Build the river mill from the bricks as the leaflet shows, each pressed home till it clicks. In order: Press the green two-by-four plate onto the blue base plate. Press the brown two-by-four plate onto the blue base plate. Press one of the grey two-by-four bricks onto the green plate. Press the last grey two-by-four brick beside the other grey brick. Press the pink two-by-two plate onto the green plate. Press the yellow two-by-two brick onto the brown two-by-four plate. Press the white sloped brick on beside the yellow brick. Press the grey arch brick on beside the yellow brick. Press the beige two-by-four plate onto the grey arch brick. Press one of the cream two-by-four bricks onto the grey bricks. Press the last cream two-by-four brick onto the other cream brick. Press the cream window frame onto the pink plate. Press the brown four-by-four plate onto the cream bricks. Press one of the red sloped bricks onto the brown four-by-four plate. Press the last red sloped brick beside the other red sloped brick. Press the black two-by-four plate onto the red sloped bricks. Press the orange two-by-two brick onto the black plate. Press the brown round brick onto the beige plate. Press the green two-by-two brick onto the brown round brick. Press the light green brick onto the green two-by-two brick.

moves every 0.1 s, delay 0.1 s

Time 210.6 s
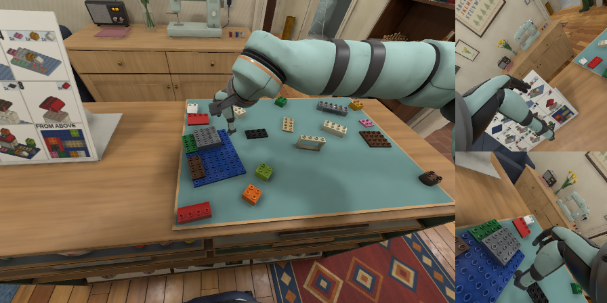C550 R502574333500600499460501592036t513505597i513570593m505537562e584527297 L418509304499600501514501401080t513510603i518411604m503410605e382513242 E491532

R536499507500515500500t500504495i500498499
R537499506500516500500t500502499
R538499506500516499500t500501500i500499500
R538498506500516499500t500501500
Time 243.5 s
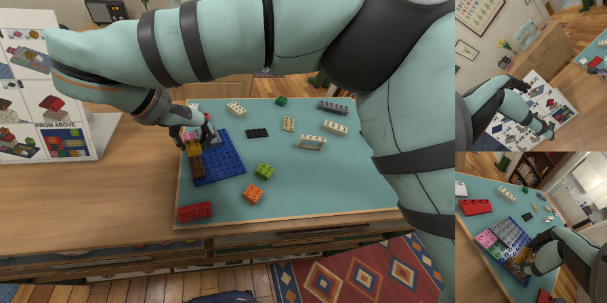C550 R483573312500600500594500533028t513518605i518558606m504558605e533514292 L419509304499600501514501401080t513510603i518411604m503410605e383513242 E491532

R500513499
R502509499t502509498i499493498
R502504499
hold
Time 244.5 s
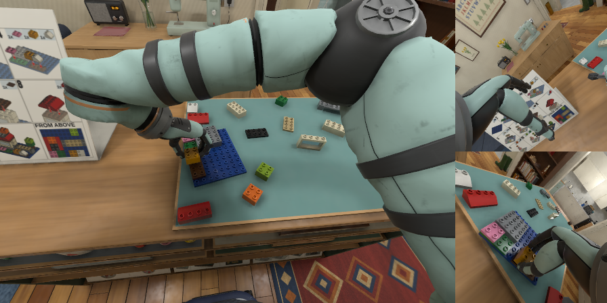C550 R482579312499600500594501533028t514518604i517558605m504558605e532519294 L419508304499600501514501401080t513510603i518411604m503410605e383513242 E491532

hold
hold
R502499499500499499500
R503500499500498499500t500510498i500493499
R503501499500497499500
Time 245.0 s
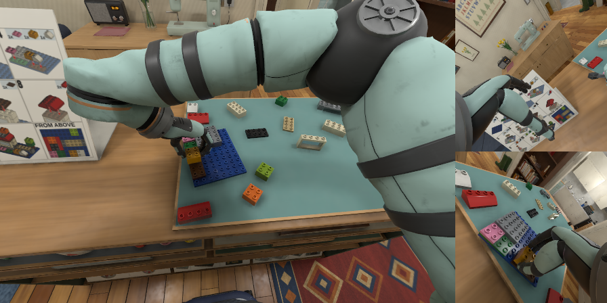C550 R483579312500600500594500534028t514518604i517558605m504558605e532519294 L419508304499600501514501401080t513510603i518411604m503410605e383513242 E491532

R502501500
R502501500500499500500
R502500499500499500500
hold
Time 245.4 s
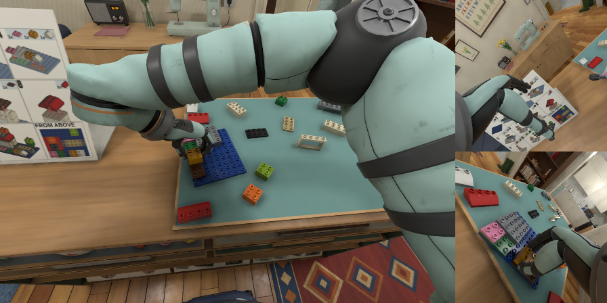C550 R483581313501600499593499537027t513518604i517558606m504558605e532519295 L419508304499600501514501401080t513510603i518411604m503410605e383513242 E491532

hold
R500499498501501500500
R500500497503502500500
R501501497
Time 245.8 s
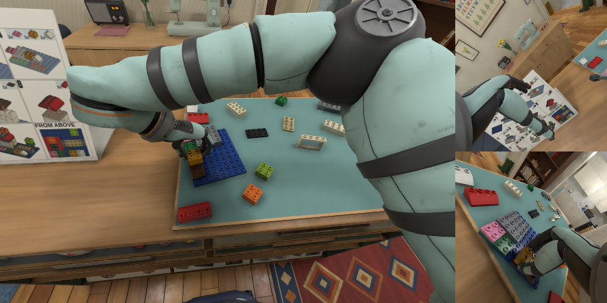C550 R483581312501600501593499536027t513518604i517558606m504558605e532519295 L419508304499600501514501401080t513510603i518411604m503410605e383513242 E491532

R501501498
hold
R501501499
hold
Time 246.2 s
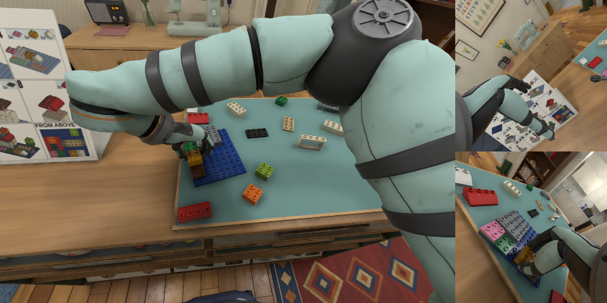C550 R483581312501600502593498536027t513518604i517558606m504558605e532519295 L419508304499600501514501401080t513510603i518411604m503410605e383513242 E491532

Rt499509498
hold
hold
Rt500515497i500489497m500496499
Rt501522494i500485495m500493498
Rt501523493i500484495
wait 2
R501501499
R501503499
R501503499
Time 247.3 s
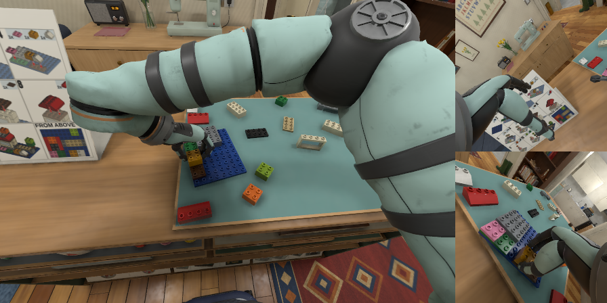C550 R483582312501600502594498535026t513519604i518557606m504558605e531520295 L418508304499600501514501401080t513510603i518411604m503410605e382513242 E491532

R501504499
hold
R501503499
hold
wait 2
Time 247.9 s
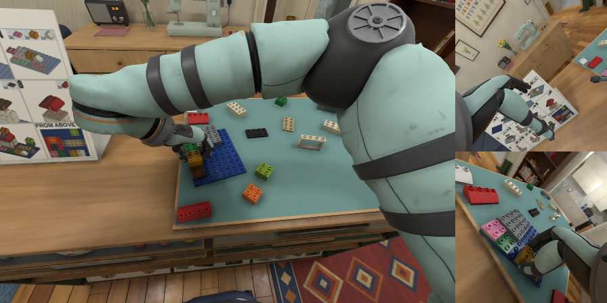C550 R483583312501600502594498535026t513519604i518558606m504558605e531520295 L418508304499600501514501401080t513510603i518411604m503410605e382513242 E491532

R501503499
R501505499
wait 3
R501502500t500511498i499492498m500496499
R501499499t501500500i500499500m500499500
R501499499t500499500i500501500m500501500
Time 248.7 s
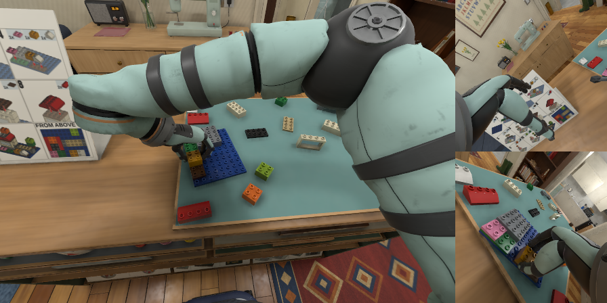C550 R483583312501600502593498535027t513519604i518558606m504558605e531520295 L418509304499600501514501401080t513510603i518411604m503410605e382513243 E491532

R501498499t500499500i500502500m500502500
R501495499t500499500i500502500m500502500
R501492499t500498500i500502500m500503500
R502488499t500492500i500508500m500507500
